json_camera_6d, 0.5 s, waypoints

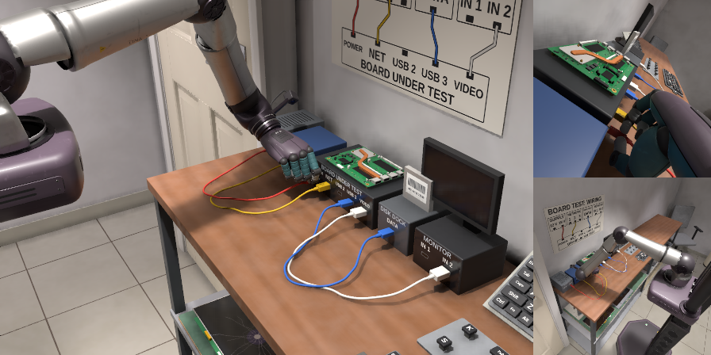R 89 17 1259, 33 90 28, 52 7 -85, 0, tips 19 36 106, 19 55 108, 7 45 62, -10 43 56, -22 42 51. Base. Camera 637, -5 -88 -47
{"arm": {"position": [0.089, 0.017, 1.259], "rotation": [0.784, -0.429, 0.448, 0.523, 0.070, -0.849], "gripper": 0.000, "thumb": [0.019, 0.036, 0.106], "index": [0.019, 0.055, 0.108], "middle": [0.007, 0.045, 0.062], "ring": [-0.010, 0.043, 0.056], "little": [-0.022, 0.042, 0.051]}, "base": [0.000, 0.000, 0.000]}

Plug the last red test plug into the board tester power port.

{"arm": {"position": [0.101, 0.011, 1.267], "rotation": [0.806, -0.416, 0.421, 0.495, 0.085, -0.864], "gripper": 0.000, "thumb": [0.020, 0.053, 0.095], "index": [0.023, 0.038, 0.095], "middle": [0.007, 0.045, 0.062], "ring": [-0.010, 0.044, 0.055], "little": [-0.021, 0.041, 0.051]}, "base": [0.000, 0.000, 0.000]}
